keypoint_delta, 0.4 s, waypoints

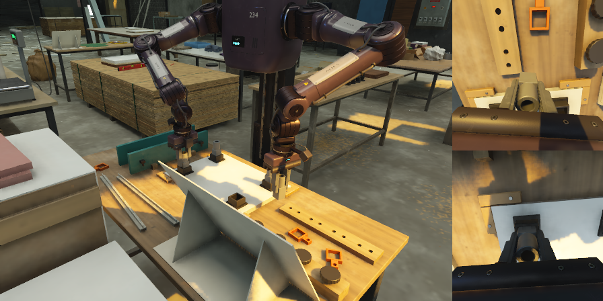R -161 561 1114, 0 100 0, 73 0 68, 29. L 175 518 856, 0 100 0, -86 0 -51, 29. Base. Camera 625, 0 42 91, 100 -1 0

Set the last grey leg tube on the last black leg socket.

R499501501520499519478499480 L360486543526499513472500489 B500500500
